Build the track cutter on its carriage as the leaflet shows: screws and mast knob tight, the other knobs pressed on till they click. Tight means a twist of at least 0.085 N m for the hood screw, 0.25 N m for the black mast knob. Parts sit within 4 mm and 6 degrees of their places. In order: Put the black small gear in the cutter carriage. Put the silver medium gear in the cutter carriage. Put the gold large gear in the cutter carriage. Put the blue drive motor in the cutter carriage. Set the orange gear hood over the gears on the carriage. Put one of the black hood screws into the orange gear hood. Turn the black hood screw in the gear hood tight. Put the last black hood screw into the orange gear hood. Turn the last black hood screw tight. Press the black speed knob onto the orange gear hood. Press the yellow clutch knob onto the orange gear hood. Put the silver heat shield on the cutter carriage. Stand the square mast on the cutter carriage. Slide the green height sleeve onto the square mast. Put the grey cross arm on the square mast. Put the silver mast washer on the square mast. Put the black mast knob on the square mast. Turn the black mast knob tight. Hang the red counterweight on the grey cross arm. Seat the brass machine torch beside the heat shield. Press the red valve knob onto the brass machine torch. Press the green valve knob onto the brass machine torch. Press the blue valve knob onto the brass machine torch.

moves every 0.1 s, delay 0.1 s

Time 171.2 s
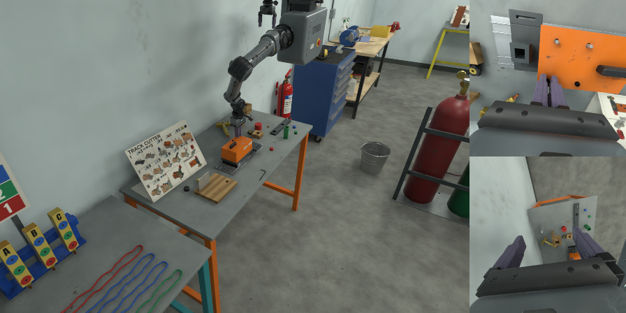C535 R553612804500600500584500445094e629533822 L502739652501600501425501434009e505615598

L500499501500553500500
L501499501501552500500
L501499501501552500500
L501499501501553500500
L501499501501553500500
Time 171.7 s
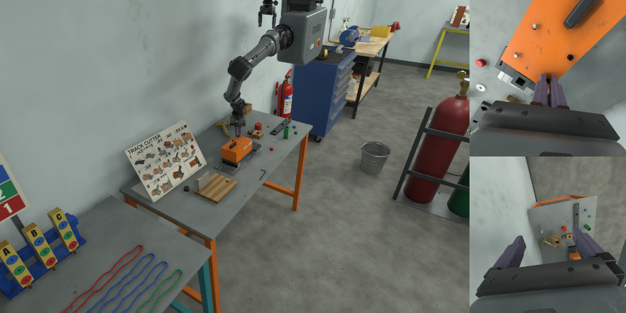C535 R553611804500600500584500445094e629533822 L502739652501600500402501517009e505615598

L501499501500552500500
L502499501500552500500
L502499501501553500500
L502499501501553499500
L502499501500552499500
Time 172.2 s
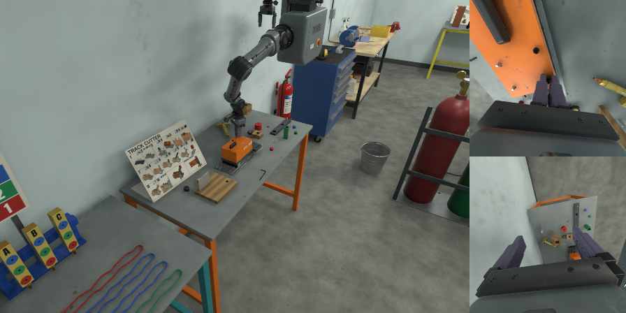C535 R553611804500600500584500445094e629533822 L502739652501600500462500592009e505615598

L502499500500552500500
L502499500501552500500
L502499500501553499500
L502499500500553499500
L502499500500552500500
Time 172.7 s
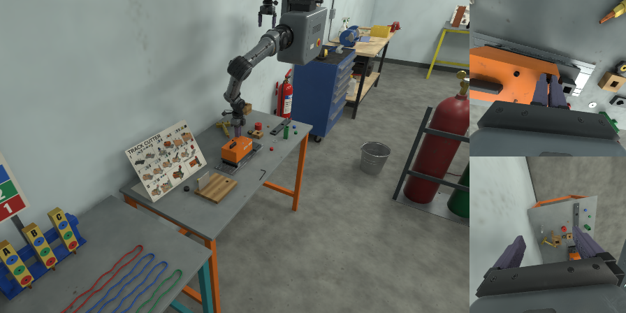C535 R553611804500600500584500445094e629533822 L502739653501600500557500582009e505615598

L502499500500552500500
L502499499500553499500
L502499499500553499500
L502499499501551499500
L501499499500542500500
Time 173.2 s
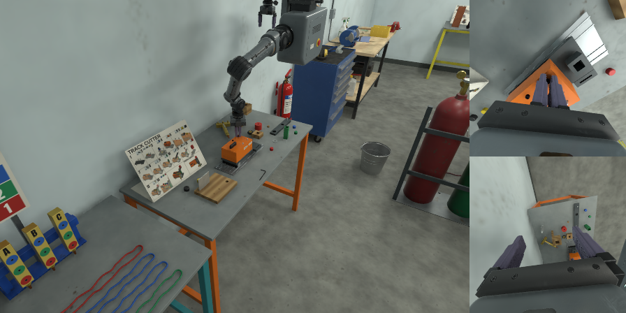C535 R553611804500600500584500445094e629533822 L503739652500600500600500497009e504615598

L501499499500530500515
L501499499500516500508
hold
hold
L500500500500498499500
